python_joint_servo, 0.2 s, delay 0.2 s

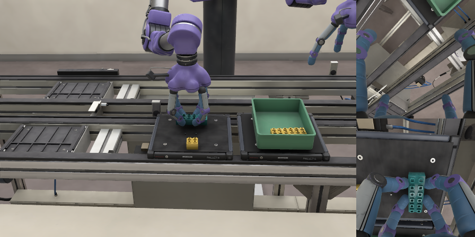R joints 31 18 83 78 -149 -54, 627 -392 60, 1 2 -100, -39 92 1, 41, tips 0 -30 177, 31 4 177, 3 30 177, -29 -3 177. L joints 60 -16 55 58 -156 145, 732 87 210, 0 0 -100, -37 -93 0, 195, tips 0 110 179, 110 0 179, 0 -110 179, -110 0 179. Camera 1652 -776 652, -83 28 -48, 34 94 -3
right.servo_j([0.533, 0.307, 1.441, 1.370, -2.602, -0.944])
right.gripper.move(0.041)
right.move_thumb(0.000, -0.030, 0.177)
right.move_index(0.031, 0.004, 0.177)
right.move_middle(0.003, 0.030, 0.177)
right.move_ring(-0.029, -0.003, 0.177)
left.servo_j([1.040, -0.277, 0.968, 1.008, -2.717, 2.527])
left.gripper.move(0.195)
left.move_thumb(0.000, 0.110, 0.179)
left.move_index(0.110, 0.000, 0.179)
left.move_middle(0.000, -0.110, 0.179)
left.move_ring(-0.110, 0.000, 0.179)

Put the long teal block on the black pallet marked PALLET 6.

right.servo_j([0.528, 0.304, 1.435, 1.346, -2.576, -0.967])
right.gripper.move(0.025)
right.move_thumb(0.001, -0.023, 0.174)
right.move_index(0.018, -0.009, 0.171)
right.move_middle(-0.009, 0.020, 0.172)
right.move_ring(-0.018, 0.009, 0.172)
